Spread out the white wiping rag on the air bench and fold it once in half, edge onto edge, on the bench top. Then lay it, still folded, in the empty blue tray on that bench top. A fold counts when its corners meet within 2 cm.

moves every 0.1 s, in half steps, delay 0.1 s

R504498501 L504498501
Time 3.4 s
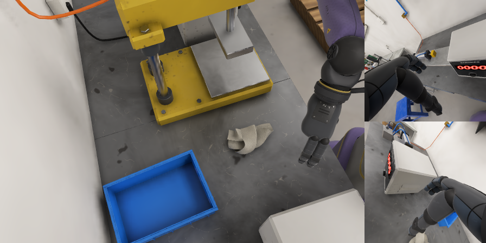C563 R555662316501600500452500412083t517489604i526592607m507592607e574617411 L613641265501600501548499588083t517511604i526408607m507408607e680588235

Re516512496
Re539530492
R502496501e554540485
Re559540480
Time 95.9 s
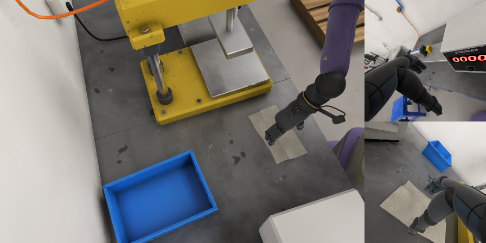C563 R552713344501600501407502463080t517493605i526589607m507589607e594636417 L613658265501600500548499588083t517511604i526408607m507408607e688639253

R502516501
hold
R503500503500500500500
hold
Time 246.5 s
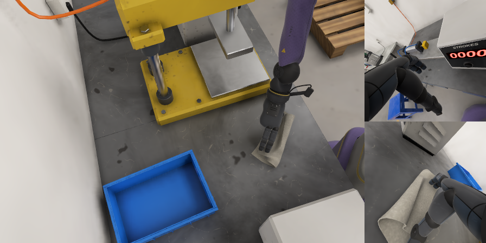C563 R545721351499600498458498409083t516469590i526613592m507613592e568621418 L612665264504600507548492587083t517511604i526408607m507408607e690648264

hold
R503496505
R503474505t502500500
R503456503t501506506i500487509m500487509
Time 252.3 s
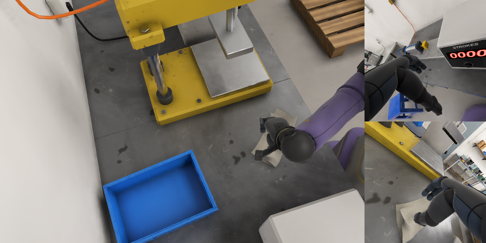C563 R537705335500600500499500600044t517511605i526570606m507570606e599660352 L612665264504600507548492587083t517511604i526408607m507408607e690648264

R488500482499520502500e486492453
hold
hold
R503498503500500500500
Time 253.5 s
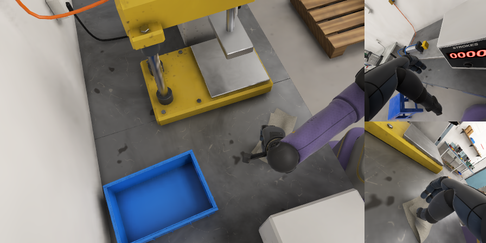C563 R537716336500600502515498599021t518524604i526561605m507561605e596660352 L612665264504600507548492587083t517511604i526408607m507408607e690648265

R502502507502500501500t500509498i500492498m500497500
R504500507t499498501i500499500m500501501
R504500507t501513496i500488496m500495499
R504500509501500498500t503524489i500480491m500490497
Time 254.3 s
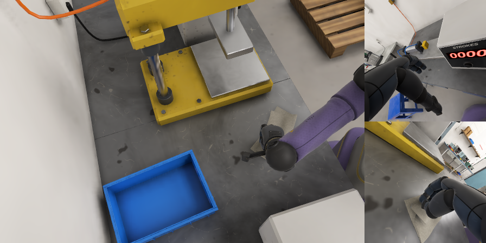C563 R538717339501600503515497599000t518544599i526547603m507547603e596660353 L612665264504600507548492587083t517511604i526408607m507408607e690648264

Rt499490507i500502504m500502504
Rt499493506i500500503m500500503
Rt500499502i500498501m500498501
Rt500502501i500496501m500496501
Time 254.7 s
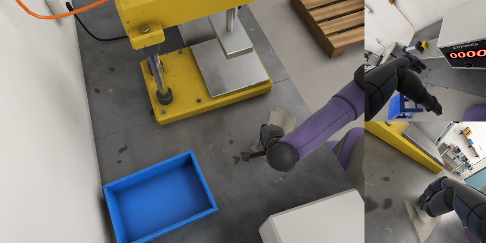C563 R538716338500600504515496599000t517537605i526548606m507548606e596660353 L613664264504600507548492587083t517511604i526408607m507408607e690648264

Ri500495500m500495500
Rt500503500i500495500m500495500
Rt500505499i500496498m500497499
Rt502519491i500486492m500492495
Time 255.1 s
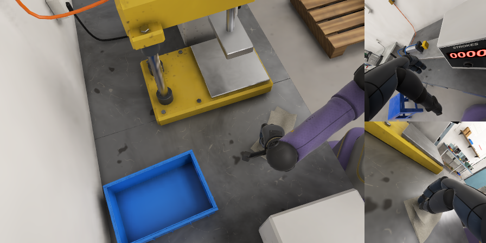C563 R538716339500600504515496599000t517537606i526545607m507545607e596660353 L613665264504600507548492587083t517511604i526408607m507408607e690648264

Rt504533481i500478485m500487492
Rt506537475i500475481m500485491
Rt506535477i500475482
hold
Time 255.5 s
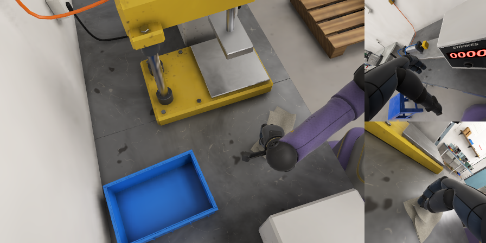C563 R538717339500600504515496599000t517542604i526542606m507542606e596660353 L612665264504600507548492587083t517511604i526408607m507408607e690648264

R502498499i500477484
R503484497
R505468495
R507460496m500487493e514500487
R505460497e524498471
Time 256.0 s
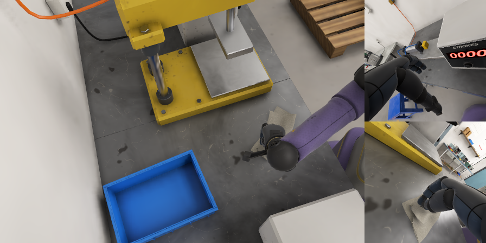C563 R538712338501600503515497599000t517543604i526542606m507542606e598660352 L612665264504600507548492587083t517511604i526408607m507408607e690648264

R504474499i500477483e517498475
Rt501508495i500492496m500497498
Rt501508496i500493496
Rt502510495i500492496m500496498
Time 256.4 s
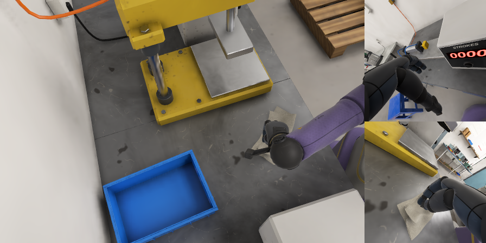C563 R539708337501600503515496599000t517540605i526543606m507543606e600660349 L612665264504600507548492587083t517511604i526408607m507408607e690648264

Rt502517492i500488493m500494497
Rt502513494i500490495m500495498
Rt501509496i500493497m500497499
Rt500504497i500497498m500499499
Rt500499499i500500499m500501500
Rt500498499i500501500
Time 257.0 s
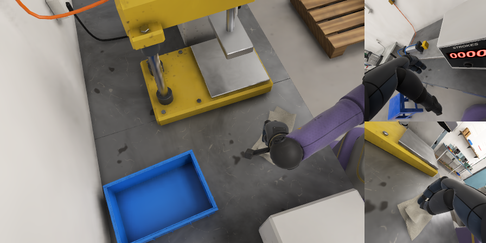C563 R539708337501600504515496599000t517538604i526544606m507544606e600660349 L612665264504600507548492587083t517511604i526408607m507408607e690648265

Rt500500499i500499500
Rt500500499i500501500m500501500
R501498498t500494501i500506501m500507501
R499498496t500491501i500509501m500509501
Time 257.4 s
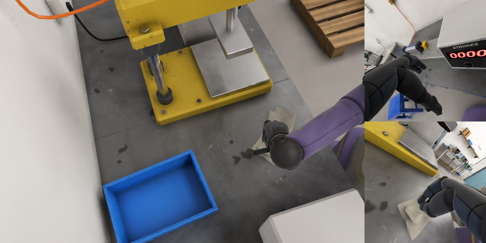C563 R538708337501600504515496599000t517536604i526546606m507546606e600660349 L612665264504600507548492587083t517511604i526408607m507408607e690648265

Rt500477501i500522501m500517501
Rm500517500
Rm500513500
Ri500505499m500505499
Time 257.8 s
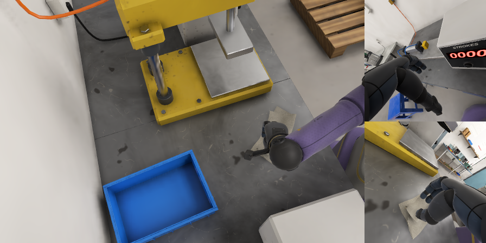C563 R538708337501600504515496599035t517515605i526566607m507566607e600660349 L612665264504600507548492587083t517511604i526408607m507408607e690648264

Rt500498500
hold
Rt500500501
R502502501t500501501i500499500m500499500
R502518494498502499500e491500502
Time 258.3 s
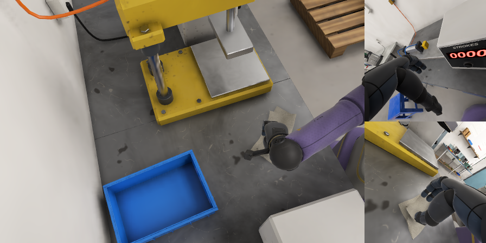C563 R538709337501600504515496599038t516513606i526567607m507567607e600660349 L612665264504600507548492587083t517511604i526408607m507408607e690648264

R503534490498504499500e482500506
R502538494e481500509
R502534501t500498500i500503500m500503500e482500512
R503520505e491500510
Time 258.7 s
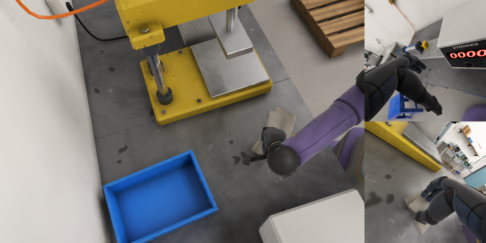C563 R538716335500600503517497599037t516514606i526566607m507566607e596660350 L612664264504600507548492587083t517511604i526408607m507408607e690648264

R504510509t501494500i500506500m500506500
R506510510500500500500t502493500i500505500m500505500
R506510510t502491500i500508500m500508500
R506510510t503491500i500507500m500507500
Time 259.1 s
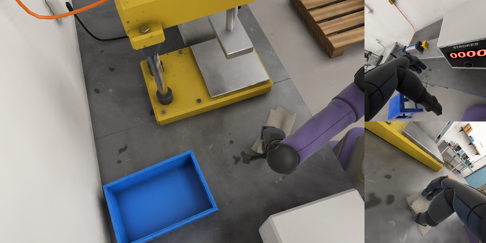C563 R538717336500600502517498599047t516509605i526571606m507571606e596660352 L613665264504600507548492587083t517511604i526408607m507408607e690648264

R506508510t502490500i500509500m500509500
R505508512t502489500i500510500m500510500
R506508510t503488499i500511499m500511499
R504508507t503487499i500510499m500510499
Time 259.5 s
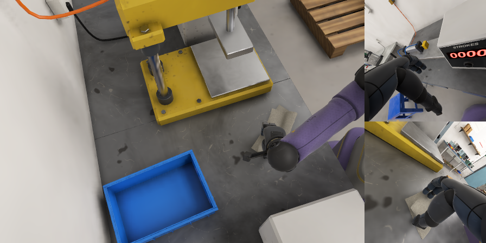C563 R538717338500600502517498599063t516502606i526581606m507581606e597660353 L613665264504600507548492587083t517511604i526408607m507408607e690648264

R504508507t503486498i500510499m500510499
R504508507t502488498i500503500
R506508508t502490498i500501501m500507500
R506508508i500498501m500505500
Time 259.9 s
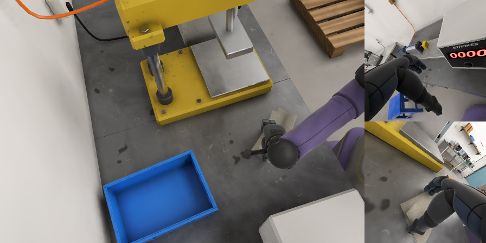C563 R539717339500600501517499599083t518488604i526589606m507589606e597660354 L613665264504600507548492587083t517511604i526408607m507408607e690648264

R506506510t500497499m500504500
Rt499514503i500486501m500493501
Rt499532505i500475500m500485501
Rt500547503i500465497m500479501
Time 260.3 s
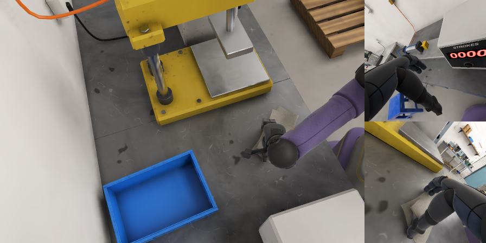C563 R539717340500600503517497599073t517494605i526582607m507582607e597660355 L613664264504600507548492587083t517511604i526408607m507408607e690648264

Rt501536502i500474497m500486500
Rt501527496i500480495m500491498
Rt502519493i500485496m500493499
Rt502520492i500479496m500484499
